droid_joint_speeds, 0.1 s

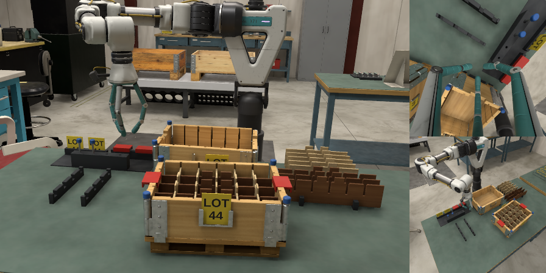R joints 102 76 -107 105 -88 83 28, 440 -372 157, 0 2 -100, -100 0 0, 31, tips 0 -22 199, 19 11 199, -19 11 199. Torso joints 445. Base. Camera 1520 -5 507, -94 -11 -31, -13 99 2

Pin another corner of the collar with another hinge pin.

[-0.13, 0.55, 0.04, -0.07, -0.16, -0.06, -0.58, 0.82, 0.000, 0.000, 0.000, 0.000, 0.000, 0.000, 0.000, 0.000, 0.000, 0.000, 0.000, 0.000, 0.00]
